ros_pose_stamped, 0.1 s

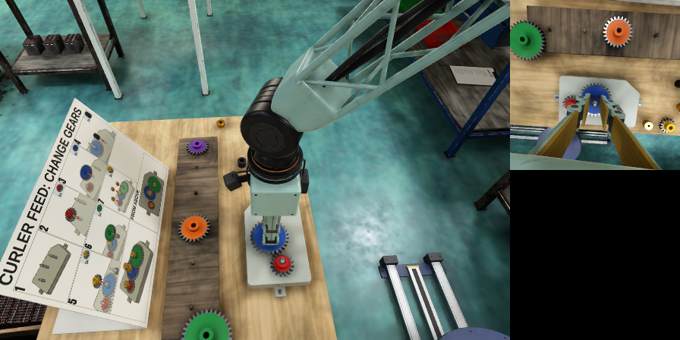R 757 -347 71, 0 0 -100, -7 -100 0, 24. Base. Camera 808 -12 719, -3 -62 -78, -100 6 -1
pose: {position: {x: 0.7572, y: -0.3474, z: 0.0709}, orientation: {x: -0.999, y: 0.033, z: 0.000, w: 0.000}}
gripper: {position: 0.0244}
base: {forward: 0.0000, left: 0.0000, turn_left: 0.000}

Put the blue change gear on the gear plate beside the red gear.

pose: {position: {x: 0.7572, y: -0.3474, z: 0.0699}, orientation: {x: -1.000, y: 0.028, z: -0.001, w: 0.000}}
gripper: {position: 0.0154}
